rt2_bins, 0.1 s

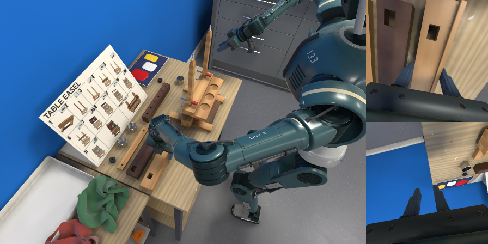R 456 -306 147, 68 1 -74, -1 100 0, 28. L 490 292 34, 0 0 -100, -100 -1 0, 54. Base. Camera 248 690 921, 21 -53 -82, -92 -39 1

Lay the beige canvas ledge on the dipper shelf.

0 128 128 128 128 128 128 191 127 126 141 128 128 128 154 128 128 128
